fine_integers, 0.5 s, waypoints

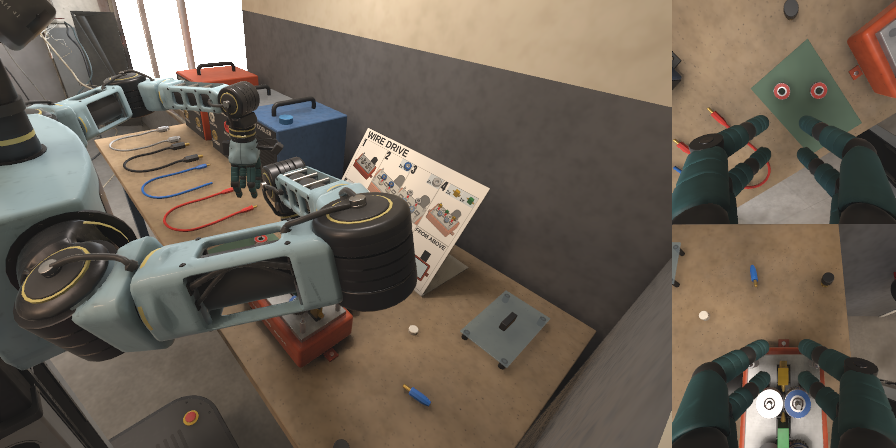R 383 -222 970, 0 -50 -87, -100 0 0, 27, tips 19 -22 131, 19 22 131, -19 22 131, -19 -22 131. L 439 150 1001, 0 0 -100, -64 -77 0, 28, tips 19 22 131, 19 -22 131, -19 -21 131, -19 22 131. Base. Camera 92 -562 1456, 55 60 -58, 76 -65 6
38262,-22199,97049,19250,-19269,5129,2741,1857,-2178,13110,1857,2182,13100,-1857,2237,13089,-1857,-2234,13090,43890,15008,100133,-29507,10690,-37,2780,1866,2182,13090,1857,-2218,13089,-1857,-2126,13074,-1857,2176,13085,0,0,0

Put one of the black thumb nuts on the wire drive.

38075,-25235,98158,21462,-18176,4771,3916,1857,-2779,13110,1857,2783,13100,-1857,2837,13089,-1857,-2834,13090,43885,15018,100137,-29506,10691,-41,2814,1865,2154,13098,1857,-2315,13086,-1857,-2080,13011,-1857,2104,13119,-6,3,1
